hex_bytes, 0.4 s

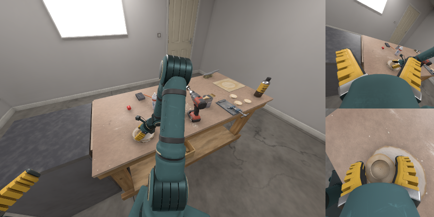R -162 604 452, -68 73 5, 7 0 100, 62. L -387 316 97, -14 7 99, 96 -25 16, 87. Camera 1555, 0 65 76, 100 0 0

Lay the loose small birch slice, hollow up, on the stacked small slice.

80080080080080080014D800800800800800800009
